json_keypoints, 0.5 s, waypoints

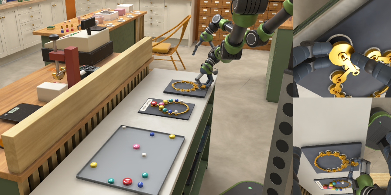R 700 -232 992, -14 22 -97, -84 -54 0, 126, tips 0 -75 146, 12 74 147, -12 74 147. L 532 -46 852, 2 20 -98, 9 97 20, 25, tips 0 20 128, 12 -22 131, -12 -22 131. Base. Camera -712 1380 1608, 72 -57 -41, -62 -79 0
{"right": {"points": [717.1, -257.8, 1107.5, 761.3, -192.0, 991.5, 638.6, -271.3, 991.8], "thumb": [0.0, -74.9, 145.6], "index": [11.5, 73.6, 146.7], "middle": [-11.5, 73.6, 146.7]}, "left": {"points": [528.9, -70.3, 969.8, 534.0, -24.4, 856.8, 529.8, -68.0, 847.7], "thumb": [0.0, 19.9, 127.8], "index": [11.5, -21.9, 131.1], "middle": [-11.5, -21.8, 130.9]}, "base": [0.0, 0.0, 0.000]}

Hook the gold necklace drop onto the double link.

{"right": {"points": [717.0, -257.3, 1107.6, 761.2, -191.6, 991.6, 638.5, -270.9, 991.9]}, "left": {"points": [528.1, -64.1, 969.6, 532.0, -31.3, 853.2, 529.4, -61.1, 848.7], "thumb": [0.0, 13.4, 124.3], "index": [11.5, -17.2, 129.4], "middle": [-11.5, -18.8, 130.0]}, "base": [0.4, -0.2, 0.000]}
